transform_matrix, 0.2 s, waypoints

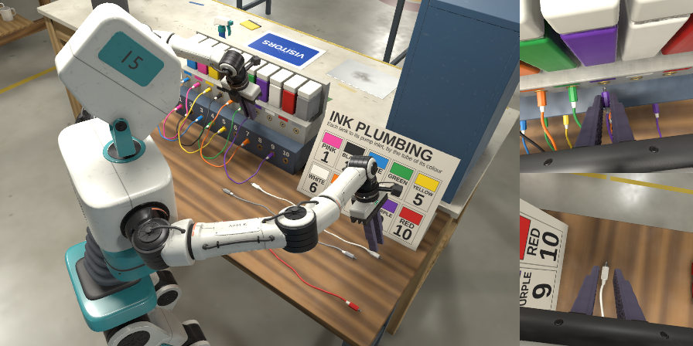R 633 -373 57, 14 -35 -93, -93 -37 0, 25. L 553 220 159, 35 14 -93, 37 -93 0, 13. Base. Camera -88 -870 1071, 39 62 -69, 86 -51 3
right matrix: 0.342 -0.929 0.139 0.633 -0.861 -0.369 -0.351 -0.373 0.377 0.000 -0.926 0.057; gripper: 0.025
left matrix: 0.860 0.373 0.348 0.553 0.345 -0.928 0.143 0.220 0.376 -0.003 -0.927 0.159; gripper: 0.013
base: 0.000 0.000 0.000

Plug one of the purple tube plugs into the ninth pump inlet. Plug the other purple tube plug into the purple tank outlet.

left matrix: 0.860 0.373 0.347 0.557 0.345 -0.928 0.143 0.222 0.376 -0.003 -0.927 0.159; gripper: 0.000
